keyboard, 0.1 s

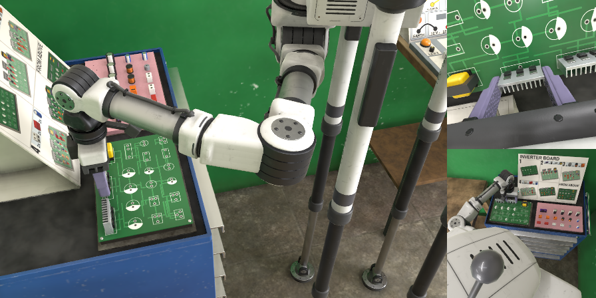R -257 722 664, 0 100 0, 23 0 -97, 59. Base. Camera 1732, -1 70 72, 100 2 0

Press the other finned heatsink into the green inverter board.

> f1 x10
